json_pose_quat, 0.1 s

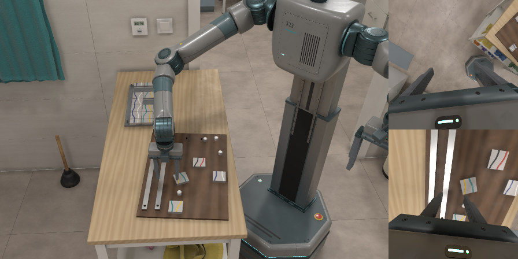R 663 -208 71, -1 0 -100, -65 76 0, 66. L 539 489 476, 0 0 -100, 0 -100 0, 128. Base. Camera 1397 626 1262, -56 -52 -65, -68 73 0
{"right": {"position": [0.663, -0.208, 0.071], "rotation": [0.003, 0.346, -0.938, 0.000], "gripper": 0.066}, "left": {"position": [0.539, 0.489, 0.476], "rotation": [0.000, 1.000, 0.000, -0.001], "gripper": 0.128}, "base": [0.000, 0.000, 0.000]}

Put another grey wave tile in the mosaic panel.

{"right": {"position": [0.703, -0.140, 0.072], "rotation": [0.000, 0.342, -0.940, -0.002]}}
